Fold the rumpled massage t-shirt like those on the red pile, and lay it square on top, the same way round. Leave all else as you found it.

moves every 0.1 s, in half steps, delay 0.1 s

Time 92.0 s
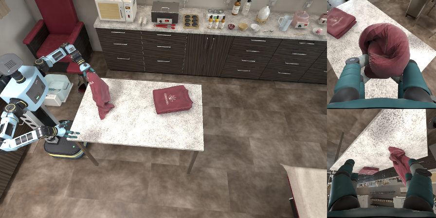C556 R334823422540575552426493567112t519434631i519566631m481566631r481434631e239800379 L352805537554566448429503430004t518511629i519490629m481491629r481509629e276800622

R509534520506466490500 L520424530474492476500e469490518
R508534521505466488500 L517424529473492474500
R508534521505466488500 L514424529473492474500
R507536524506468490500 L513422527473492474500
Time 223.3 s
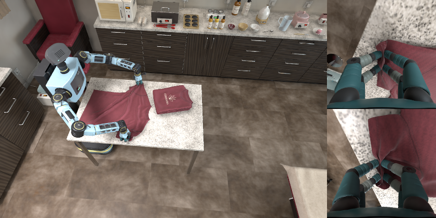C556 R422884432499600499535501594001t519489629i519506628m481509629r481492628e355799409 L441882587499600500544500410001t519511629i519494627m481492628r481509628e368826615

R498488492500508500500
R498490489500508500500
R499494487500506500500 Li500523486
R501498486500506500500
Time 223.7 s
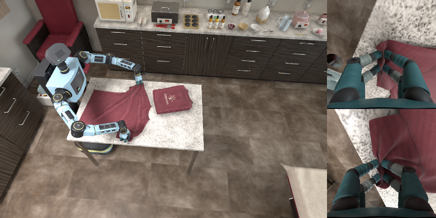C556 R423883431498600499539501592001t519489629i519506628m481509629r481492629e355799409 L441882587499600500544500410001t519511629i519494627m481492628r481509628e368826615

R501500486
R501500486500504500500
R499498487500504500500
R499498487500506500500
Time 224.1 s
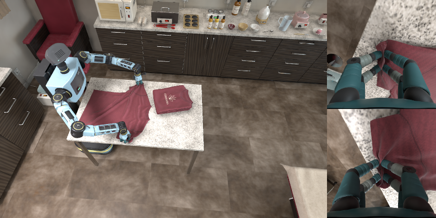C556 R423883428498600500541501591001t518489629i519506628m481509629r481492629e354799409 L441882587499600500544500410001t519511629i519494627m481492628r481509628e368826615

R499498487
R500498484499506498500
R500498484
R498500485500506500500
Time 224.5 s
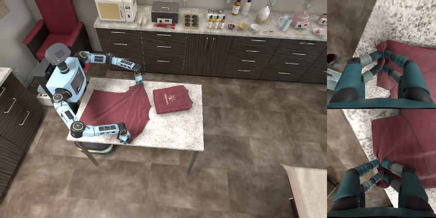C556 R423883426498600500544501590001t518489629i519506628m481509629r481492628e354799408 L441882587499600500544500410001t519511629i519494627m481492628r481509628e368826615

R499500487
R499500487500506500500m500473484
R501498486
R500498484500504500500
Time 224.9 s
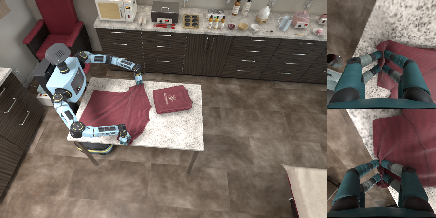C556 R423883423498600500547501588001t518489629i519506628m481509629r481492629e353799408 L441882587499600500544500410001t519511629i519494627m481492628r481509628e368826615

R498498485498504501500
R498500485498506501500
hold
R499500494
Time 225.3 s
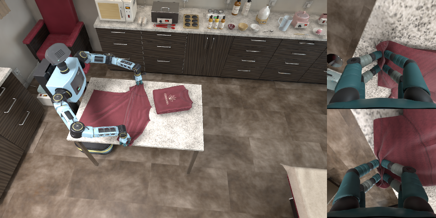C556 R424883421498600500549502587001t518489629i519506628m481509629r481492629e353799408 L441882587499600500544500410001t519511629i519494627m481493628r481509628e368826615

hold
R499498498
hold
hold
B501500499
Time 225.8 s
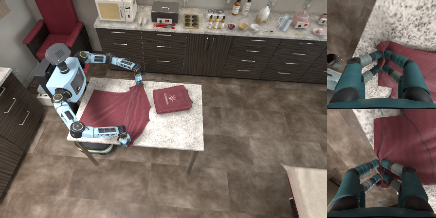C556 R424883420498600499550502587001t518489629i519506628m481509629r481492629e354799408 L441882587499600500544500410001t519511629i519494627m481493628r481509628e368826615

B505501489
B513501474
B519502463
B518502465
